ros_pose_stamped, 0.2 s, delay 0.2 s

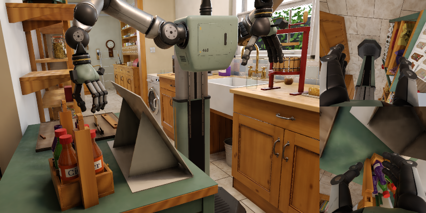R 334 -653 1048, 8 6 -100, 72 68 10, 46, tips 0 -32 145, 23 31 147, 0 31 147, -23 31 147. L 483 -42 1176, 0 0 -100, 0 -100 0, 126, tips 0 76 145, 23 -74 147, 0 -74 147, -23 -74 147. Base. Camera 1169 -717 1227, -91 35 -23, 37 93 -5
right_pose: {position: {x: 0.3342, y: -0.6529, z: 1.0481}, orientation: {x: 0.396, y: 0.917, z: 0.043, w: 0.023}}
right_gripper: {position: 0.0456}
right_thumb: {thumb_x: 0.0000, thumb_y: -0.0323, thumb_z: 0.1449}
right_index: {index_x: 0.0230, index_y: 0.0308, index_z: 0.1467}
right_middle: {middle_x: 0.0000, middle_y: 0.0310, middle_z: 0.1467}
right_ring: {ring_x: -0.0230, ring_y: 0.0307, ring_z: 0.1471}
left_pose: {position: {x: 0.4833, y: -0.0418, z: 1.1758}, orientation: {x: -1.000, y: 0.000, z: 0.002, w: 0.001}}
left_gripper: {position: 0.1261}
left_thumb: {thumb_x: 0.0000, thumb_y: 0.0757, thumb_z: 0.1449}
left_index: {index_x: 0.0230, index_y: -0.0741, index_z: 0.1465}
left_middle: {middle_x: 0.0000, middle_y: -0.0741, middle_z: 0.1465}
left_ring: {ring_x: -0.0230, ring_y: -0.0741, ring_z: 0.1465}
base: {forward: 0.0000, left: 0.0000, turn_left: 0.000}

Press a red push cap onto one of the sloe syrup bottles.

right_pose: {position: {x: 0.2363, y: -0.6701, z: 1.0285}, orientation: {x: 0.529, y: 0.848, z: 0.031, w: 0.022}}
right_gripper: {position: 0.0452}
right_thumb: {thumb_x: 0.0000, thumb_y: -0.0320, thumb_z: 0.1448}
right_index: {index_x: 0.0230, index_y: 0.0306, index_z: 0.1467}
right_middle: {middle_x: 0.0000, middle_y: 0.0311, middle_z: 0.1465}
right_ring: {ring_x: -0.0230, ring_y: 0.0306, ring_z: 0.1470}
left_pose: {position: {x: 0.4833, y: -0.0419, z: 1.1757}, orientation: {x: -1.000, y: 0.000, z: 0.001, w: 0.001}}
base: {forward: 0.0001, left: -0.0001, turn_left: 0.000}
